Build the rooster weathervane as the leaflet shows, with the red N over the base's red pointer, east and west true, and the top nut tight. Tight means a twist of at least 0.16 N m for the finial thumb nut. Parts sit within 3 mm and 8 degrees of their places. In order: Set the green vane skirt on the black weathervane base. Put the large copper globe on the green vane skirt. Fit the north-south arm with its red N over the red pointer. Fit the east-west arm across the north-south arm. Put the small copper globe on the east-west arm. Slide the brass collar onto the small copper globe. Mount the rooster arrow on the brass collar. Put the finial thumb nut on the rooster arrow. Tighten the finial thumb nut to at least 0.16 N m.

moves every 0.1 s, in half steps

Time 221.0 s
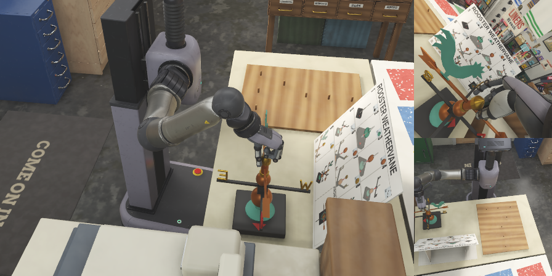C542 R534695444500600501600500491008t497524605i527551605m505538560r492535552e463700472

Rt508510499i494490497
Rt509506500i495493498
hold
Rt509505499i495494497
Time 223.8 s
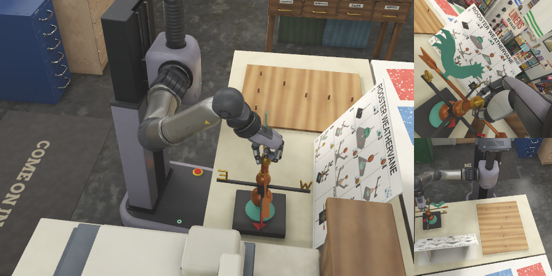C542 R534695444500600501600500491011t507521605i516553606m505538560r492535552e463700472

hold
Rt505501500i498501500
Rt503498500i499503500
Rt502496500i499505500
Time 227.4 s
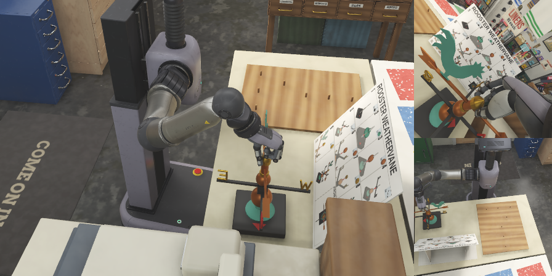C542 R534695444500600501600500491007t502524605i522550606m505538560r492535552e463700472

Rt511506498i494494497
Rt511508498i494494497
Rt511509498i495493498
hold
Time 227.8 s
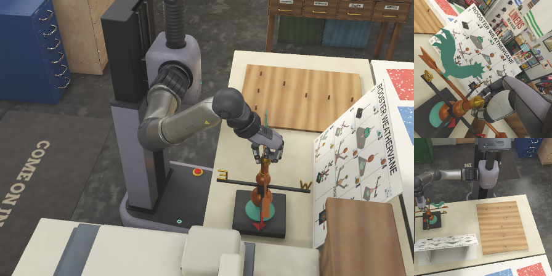C542 R534695444500600501600500491012t509521605i514553606m505538560r492535552e463700472

Rt505500500i498501500
Rt504497500i499504500
Rt502496500i499505500
Rt498497500i502503500
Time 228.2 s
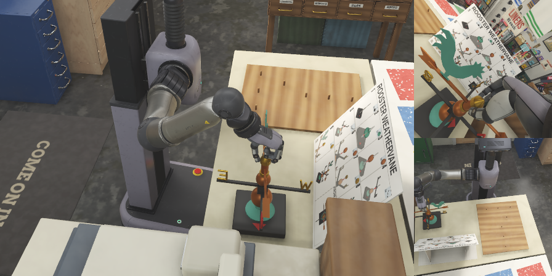C542 R534695444500600501600500491017t513518605i513557606m505538560r492535552e463700472

Rt491500500i508500500
Rt486504500i513496500
Rt486507500i513493500
Rt492508499i507493499
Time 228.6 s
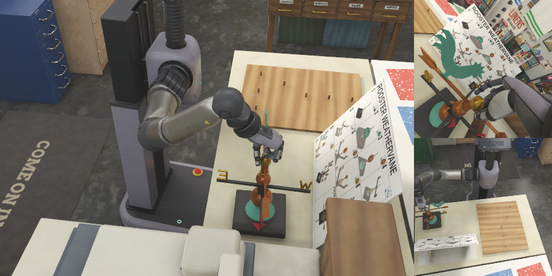C542 R534695444500600501600500491012t499521605i527553606m505538560r492535552e463700472

Rt500510499i499491498
Rt506511499i494490497
Rt508509500i494491498
Rt508505500i495494498
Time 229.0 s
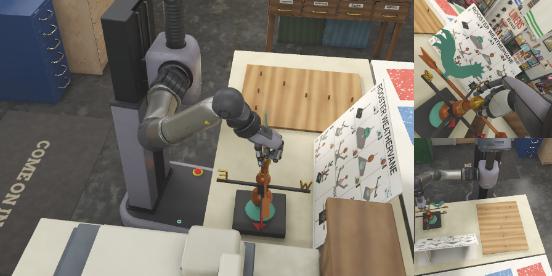C542 R534695444500600501600500491004t499527605i524548605m505538560r492535552e463700472

Rt509505500
Rt510505499i495494497
Rt510505499i494494498
Rt511506498i494494497
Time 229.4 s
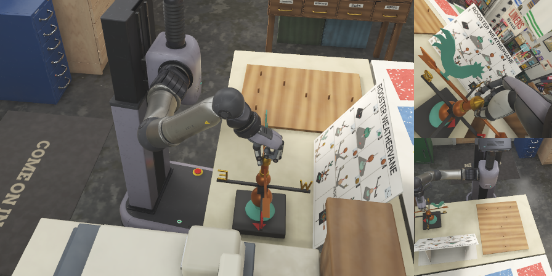C542 R534695444500600501600500491008t503523605i520551606m505538560r492535552e463700472

Rt511507498i494494497
Rt511508498i495493497
Rt510510498
hold
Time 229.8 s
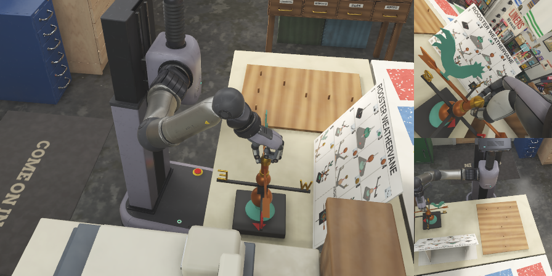C542 R534695444500600501600500491012t511521605i514553605m505538560r492535552e463700472

Rt504507498i500495499
Rt502500499i499501500
Rt502496499i499505500
hold
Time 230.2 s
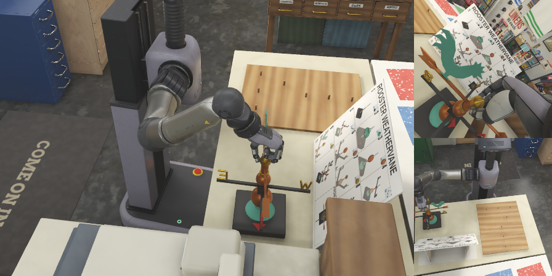C542 R534695444500600501600500491015t512519604i513555605m505538560r492535552e463700472

hold
Rt500499500
Rt499500500
Rt500501500
Rt500501500i500502500m500500501r500500501
Rt500501500r500499504
Rm500500501
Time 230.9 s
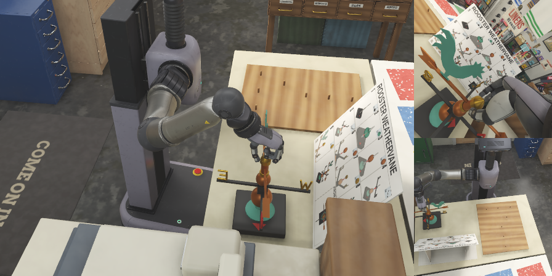C542 R534695444500600501600500491018t513518604i513560605m505538561r492534554e463700472

Rt499504501i500495500m500499502
hold
Rt500504500i500495500
Rt500500499i500494500
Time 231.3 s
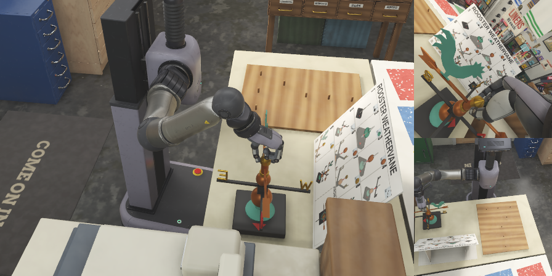C542 R534695444500600501600500491013t513520605i513555606m506537562r492534556e463700472

Rt500499500
Rt500505499i500496499r500500499
Rt501511498i501494497m500500498r500500498
Ri501494498m500500497r500500497
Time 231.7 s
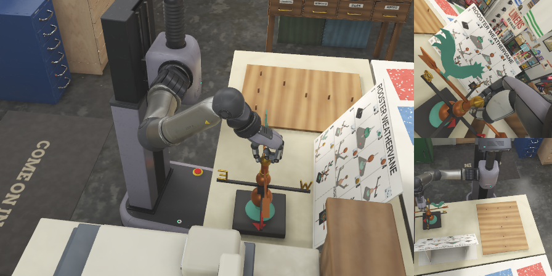C542 R534695444500600501600500491012t513521604i513554605m506537562r492534555e463700472

Rt500511498i501493498
Rt500509498i501492498m500500497r500500498
Rm500500497r500500498
Rr500500498
hold
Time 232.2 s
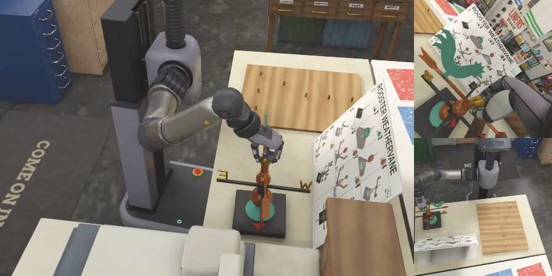C542 R534695444500600501600500491012t513521604i513554605m506537557r492534551e463700472

Rm500500497r500500498
hold
hold
Rm500501498r500501498
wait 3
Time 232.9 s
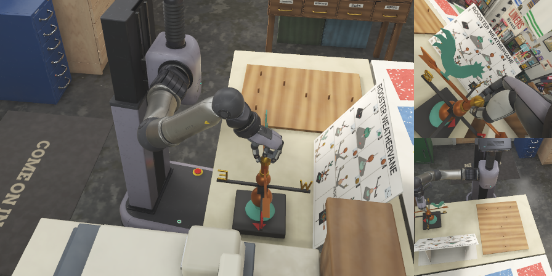C542 R534695444500600501600500491012t513521604i513554605m506538553r492535548e463700472

Rr500501499
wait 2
Rt500504499i500497499m500500501r500499501
Rt500496500i500504500m500500502r500499502
Rt498495500i501505500r500499503
Rt493497500i506503500m500500502
Rt488502500i511498500m500500502r500500502
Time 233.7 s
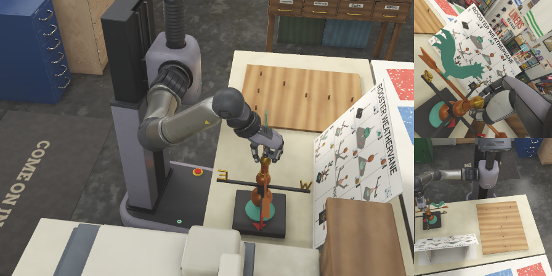C542 R534695444500600501600500491017t512518604i513557605m506538555r492535550e463700472

Rt486506500i513494500m500500502r500500502
Rt490508500i509493500
Rt498508500i503492499m500500501
Rt505510499i496491498m500500501
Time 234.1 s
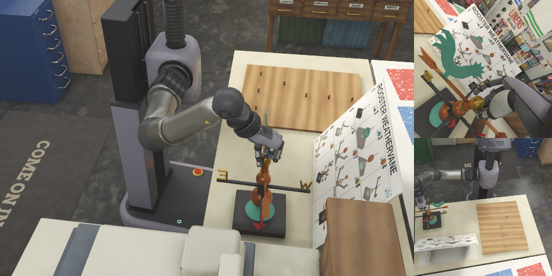C542 R534695444500600501600500491010t497523605i527552605m506538557r492535552e463700472

Rt508510499i494490497r500500501
Rt509506500i495493499m500500501
Ri496494498
Rt509505500i495494498
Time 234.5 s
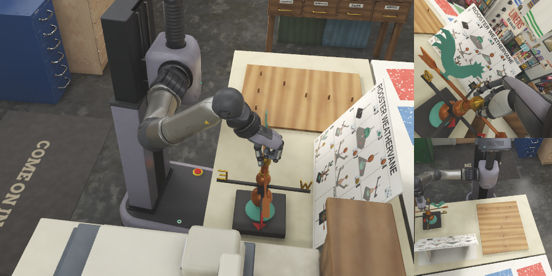C542 R534695444500600501600500491005t500526605i524549606m506538558r492535553e463700472

Rt510505499i495495497
Rt510506498i494495497
Rt511506498i494494497
Rt511507498i494494498m500500501
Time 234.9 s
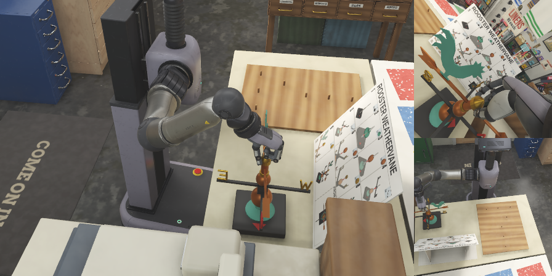C542 R534695444500600501600500491010t505522605i519552605m506538558r492535553e463700472

Rt510509498i495493498
Rt509510498
Rt504500500i498502500
Rt502497500i499504500
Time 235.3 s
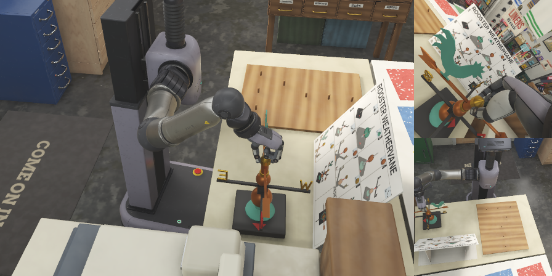C542 R534695444500600501600500491013t512521605i513554606m506538559r492535553e463700472

Rt501496500i500505500
Rt496497500i504503500
Rt490500500i509500500
Rt486505500i513495500
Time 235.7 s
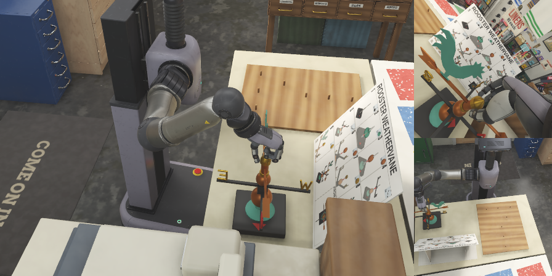C542 R534695444500600501600500491018t508517605i517558606m506538559r492535553e463700472

Rt487507500i511494500
Rt495508499i505492499
Rt503510499i499491498
Rt508511499i494490498
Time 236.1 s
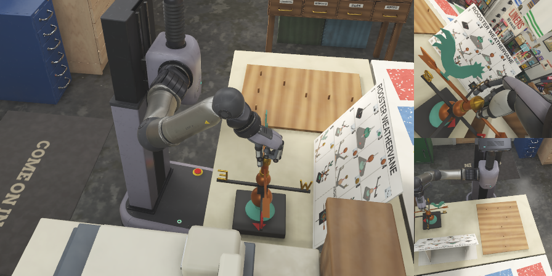C542 R534695444500600501600500491005t498526605i526549605m506538559r492535553e463700472

Rt509506500
hold
Rt509505500i496494498
R501500503t509505499i495494497
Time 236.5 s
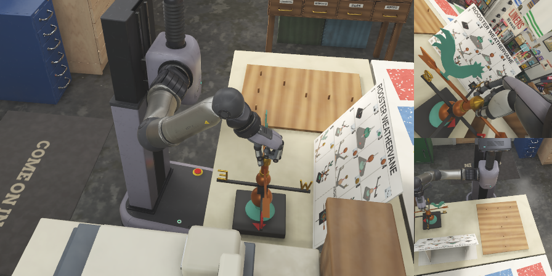C542 R534695444500600501600500491005t501525605i524549606m506538559r492535553e463700472

Rt510506499i494495497
Rt511506498i494495497
Rt511507498i494494497
Rt512507498i495493497
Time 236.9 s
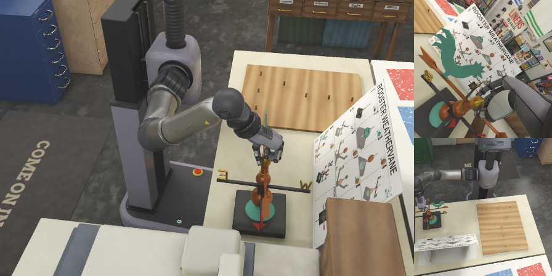C542 R534696444500600501600500491009t504523604i518552605m506538559r492535553e463700472

Ri496493498
Rt508508498
Rt507504499i499497499
Rt506498500i499503500
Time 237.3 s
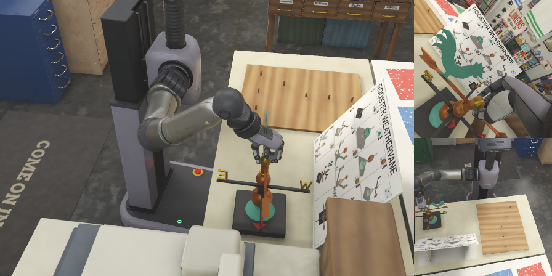C542 R534696444500600501600500491011t507522604i514553605m506538559r492535553e463700472

Rt506495501i499506500
hold
hold
Rt500499500
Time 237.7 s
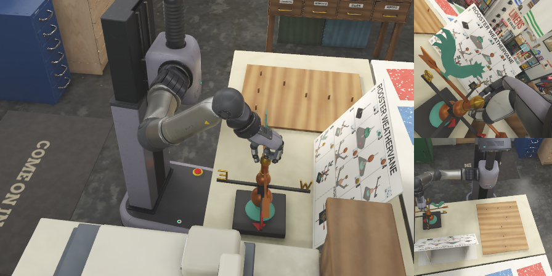C542 R534695444500600501600500491019t513517605i513559605m506538559r492535553e463700472

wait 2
Rt500501500i500501500m500499502r500499502
Rt500502500i500502500m499499503r500499503
hold
Rt500499500i500503500m500500502
Rt500492501i500511501m500499511
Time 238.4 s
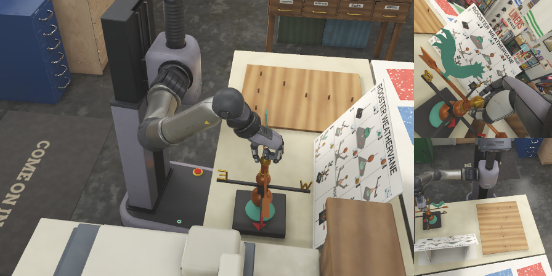C542 R534695444500600501600500491018t513518605i513561605m505537562r492534555e463700472

Rt500484501i502516502m499512531
Rt500476499i504522499m499539540
Ri505518498m500551531
Ri505512497m500545516
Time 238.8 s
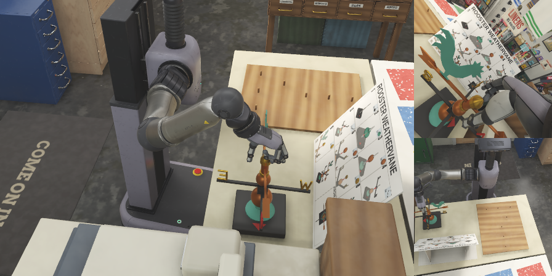C542 R534695444500600501600500491065t513496605i516583606m504566603r492534556e463700472

Rt500493498i503505499m501520503
Ri502502499m501508499
hold
hold
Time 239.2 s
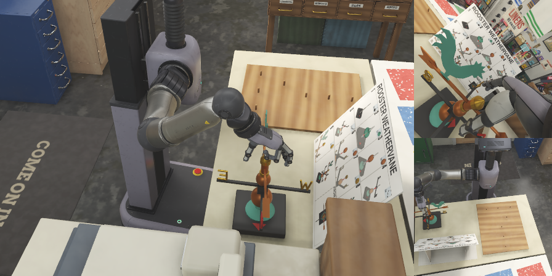C542 R534696444500600501600500491081t513490603i520587605m505588605r492534556e463700472

hold
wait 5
R499498502497500501500t500507501i500499500m500496500
Rt500514501i500490500m500488500
R496498502t500516501m500487500
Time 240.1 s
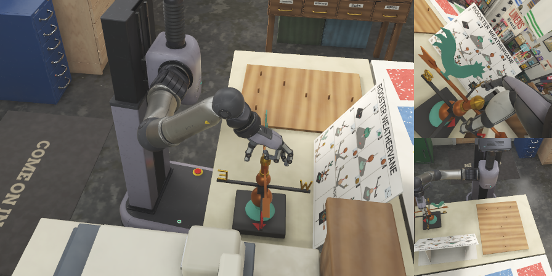C542 R534695444500600501600500491080t513493604i519583606m505587605r492534556e463700472

R496498502t500514500m500487500
R496498502498500499500t500513500i501493499m500488500
Rt500507500i500490499m500488500
Rt500505500i500499500m500499500
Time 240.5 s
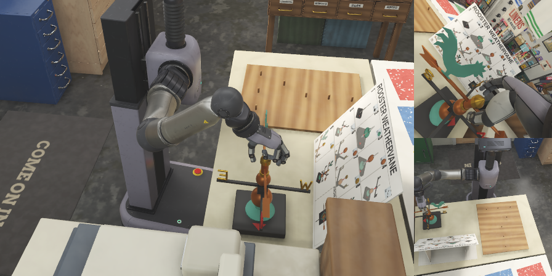C542 R533695444500600500600500491045t513512604i520570605m505569605r492534556e463700472

Rt500511499i500498500m500498500r500500498
Rt500504500i500495500m500495500r499500500
Rt500503500i500495500m500495500r500500501
Rt500502501i500495500m500495500r500500501
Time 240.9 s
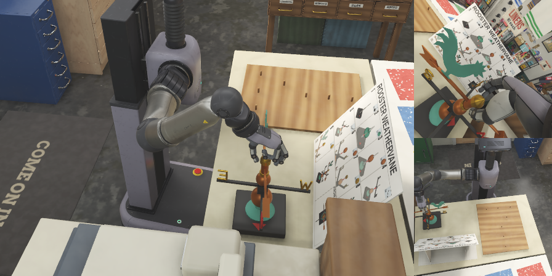C542 R533695444500600499600500491035t513518604i520566605m505564605r491534555e463700472

Ri500495500m500495500
Rt500503500i500495500
Rt500504500i500495500m500495500
Rt500505500i500495500m500495500
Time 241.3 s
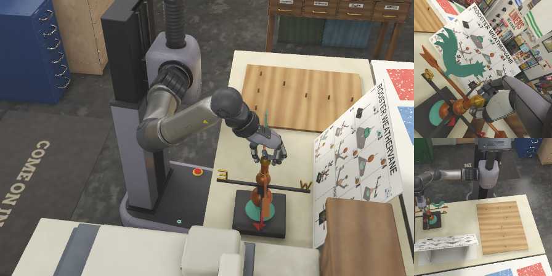C542 R533695444500600500600500491027t513521605i520560605m505559605r492534556e463700472

Ri500495500m500495500
Rt500499500i500495500m500495500
Ri500495500m500498500
Rt500506498i500498499m500498499
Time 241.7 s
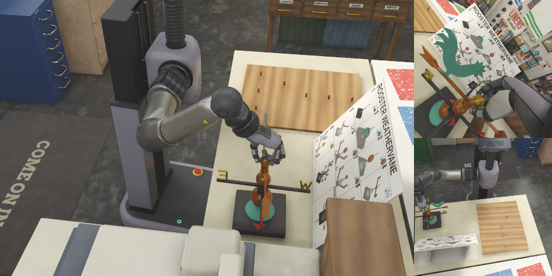C542 R533695444500600499600500491022t513521605i520555606m505555606r492534556e463700472

Rt501517495i499495498m500495497r500500498
Rt502524492i499492497m500491496
Ri499491497r500500497
Rt503521493i499490497
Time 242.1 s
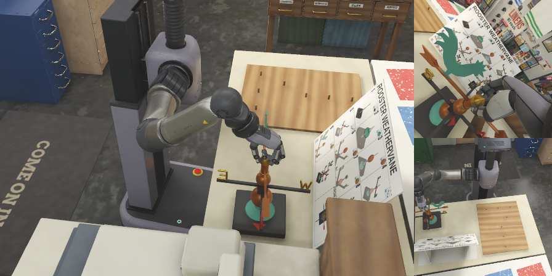C542 R533695444500600500600500491018t512525604i520555605m506554605r492534553e463700472

Ri498490497m499491496r500500498
Rt504522492m499490496r500500498
R502498504500502500500r500500498
R502498504500508500500i498489497r500500498
R502498501500516500500t504523491r500500498
R502498501500526500500r500501498
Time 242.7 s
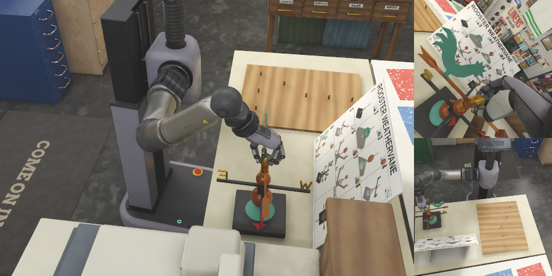C542 R533695444500600500599500487017t511525604i519555605m505554605r492534550e462701472

R502498501500534500500
R502498501500538500500
R502498501500540500500t507523491r500501498
R502498501500540500500
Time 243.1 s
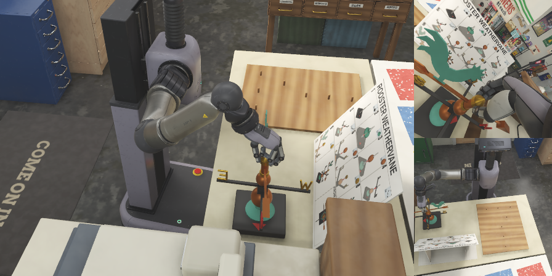C542 R533695444500600500595500468017t509525604i520554605m505554605r492535548e461701472

R500498500500540500500t509524491
R500498500500540500500
R501498498499540502500
R499498497499540502500t509524491m500488495r500501500
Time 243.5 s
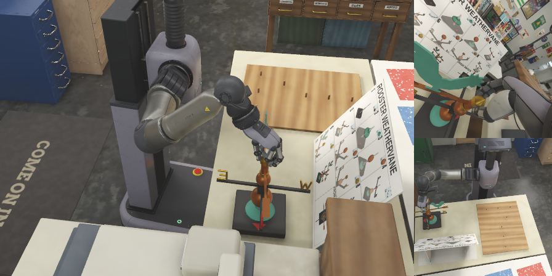C542 R533695444500600500586500448017t510524604i520553605m505555605r492535547e461702472

R499498497500540500500
R499498497500538500500
R498498499500536500500
R497498498500534500500t510525491
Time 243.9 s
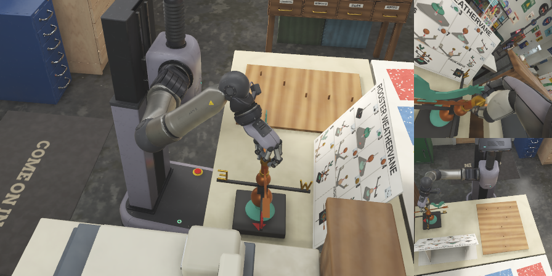C542 R534695444500600500573500432017t509524604i520552605m507555605r492536547e461701472

R497498498500530500500
R497498498500522500500t512524491m498487495
hold
hold
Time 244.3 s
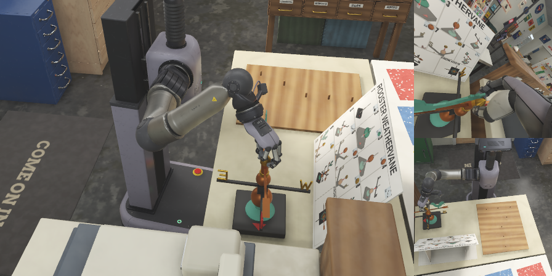C542 R534695444500600500564500423017t509525604i520552605m506556605r492536547e462700472

R497498498499504502500
hold
Rt512525491
R499498502500500500500
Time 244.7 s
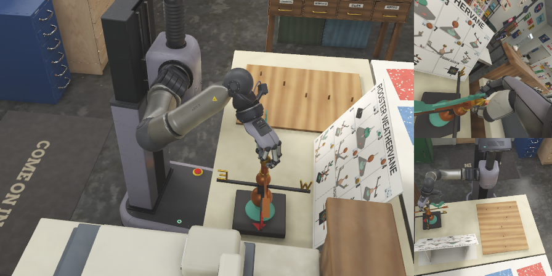C542 R533695444500600500563500423017t511524604i520553605m505555605r492536547e462700472

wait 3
R501498503500500500500
hold
hold
Rt512524490i498490496
Rt508517494i498493497m500491496
Rt502505499i499498499m500497499
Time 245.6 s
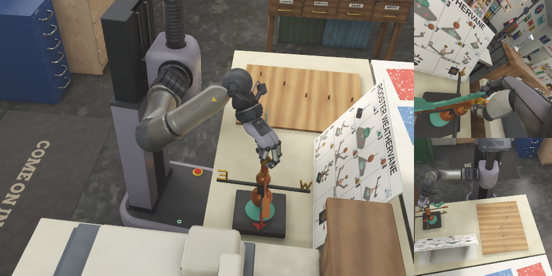C542 R533695444500600500564500424018t513524605i521554605m505556605r492536547e462700472

Rt498499500i500501500m500501500
Rt499498500i500502500m500502500
Rt500497500i500504501m500503500
Rt500495500i500505501m500504500
Rt501490500i500511500m500509500r500499504
Rt501492500i499507500m500506500r500497505
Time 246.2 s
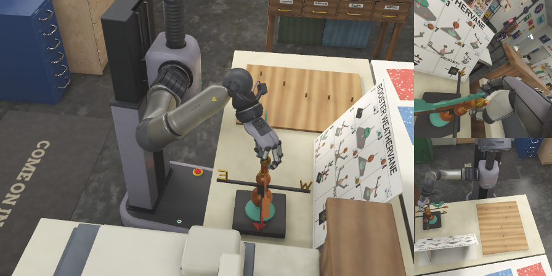C542 R533695444500600500564500423034t512516605i521562606m505563605r492536549e462700472

Rt501495500r500498506
Rr500499505
hold
Rr500500502
Rt500501500m501500500r500500501
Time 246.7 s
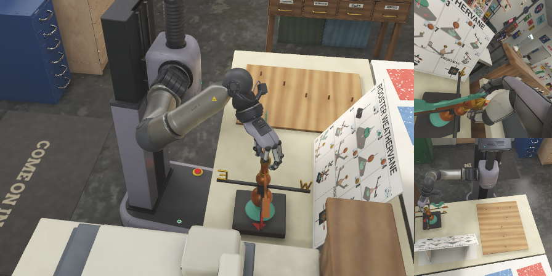C542 R534695444500600500564500423038t513514605i520565606m505565605r492534555e462700472

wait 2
R498498499500498500500
R499498497500492500500m500499500
R498498496500484500500
R498500499500474500500t500502500i500499500
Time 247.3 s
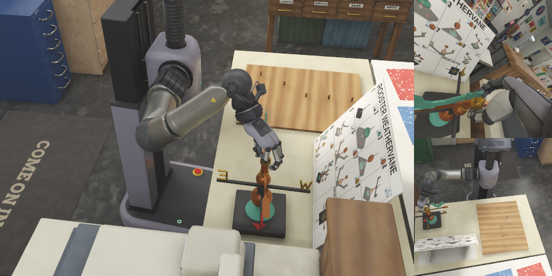C542 R533695444500600500566500425038t513514605i520565606m506565605r492534555e462700472

R500500500500466500500t500501500
R500498500500460500500t500501500m500499500
R500498500500458500500i500499500
R500498500500456500500
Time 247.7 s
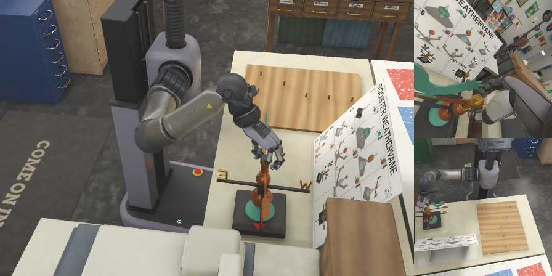C542 R533695443500600500581500441036t513515605i520564606m506564605r492534555e461701472

R500500500500460500500
R502500501500464500500
R502500501498472499500
R501498503500480500500
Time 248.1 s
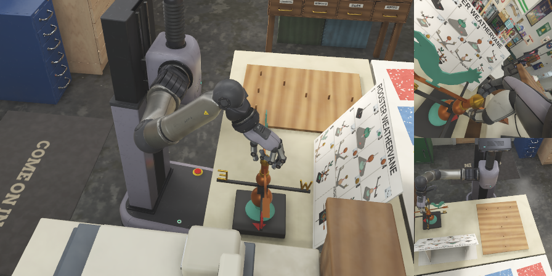C542 R533696443500600500592500460036t513515605i520563606m506563605r492534555e461701472

R499498502500488500500
hold
hold
Rt500505500i500495500m500495500
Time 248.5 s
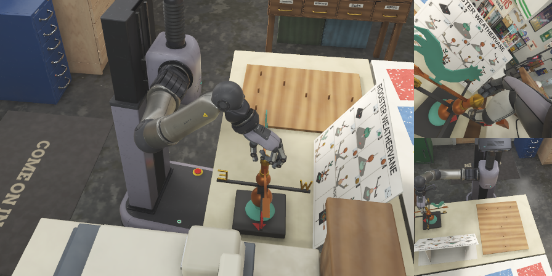C542 R533696443500600500594500465036t513515605i520563606m506563605r492534555e461701472

Rt500506500i500494500
Ri500494500m500495500
Rt500505500i500494500m500495500
Rt500505500i500494500m500495500
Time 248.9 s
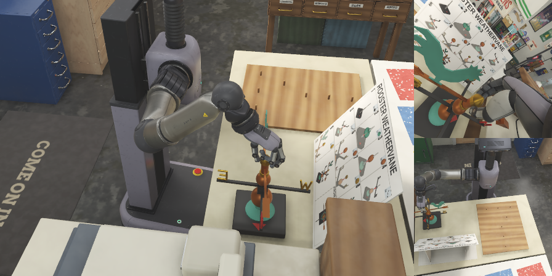C542 R533696443500600500594500465025t513520605i520557606m506558605r492534555e461701472

Rt500505500i500494500m500495500
Rt500500499i500499500m500494500
Rm500494500
Rt500504499i500495499m500499499
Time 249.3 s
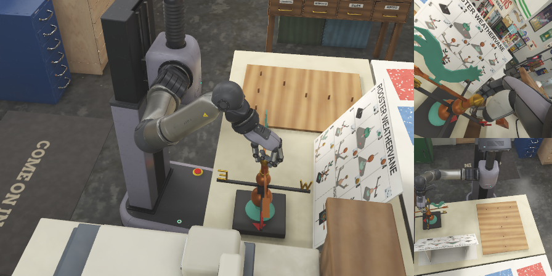C542 R533696443500600500594500465020t513521605i520555606m506552606r492534555e461701472

Rt501514497i499491498m499496498r500500499
R501498503500502500500t502523493i498487496m499493495r500500497
R501498503500508500500t502524492i498487495m499491495
R501498503498516499500t503523492i498486495m500491496
R501498503498526499500t504523492r500500498
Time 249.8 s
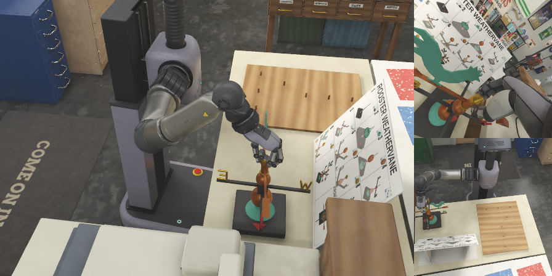C542 R533696443500600500592500462016t511524604i521553606m505551604r492534552e461701472

R499498502500532500500t504524491r500500498
R501498503500538500500t505524491m499491496r500500498
R502498501500538500500r500500498
R502498501500538500500t507525491i496486495m499489495r500500498
